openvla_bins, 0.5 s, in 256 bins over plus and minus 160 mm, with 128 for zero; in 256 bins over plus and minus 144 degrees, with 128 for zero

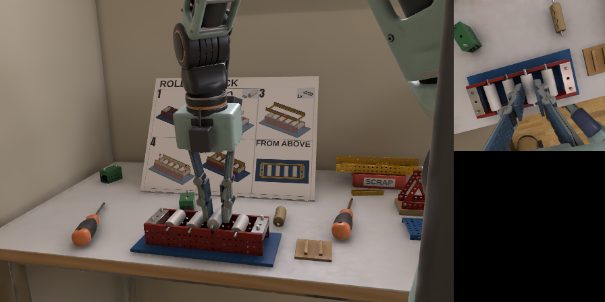R -17 100 692, 7 92 39, 97 3 -26, 21. Base. Camera 347, -3 -97 -26

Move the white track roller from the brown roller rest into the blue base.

129 137 131 128 128 128 22 128 128 128
